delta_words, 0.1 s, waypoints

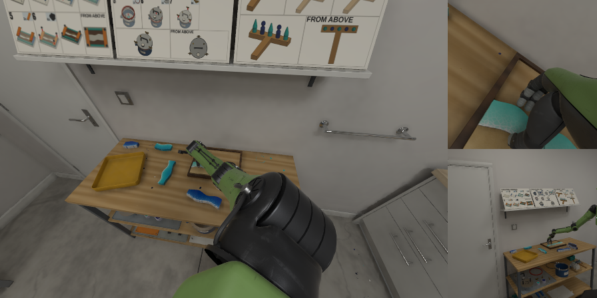R -152 745 604, -3 99 -13, 16 13 98, 45, tips 15 16 124, 23 76 125, 6 77 126, -10 40 66. Base. Head -57 46. Camera 1638, 0 72 70, 100 0 0

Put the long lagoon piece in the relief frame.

R up 38 tipaway 0 close 1i500501500m500500500r500500500 B500500500 E501500
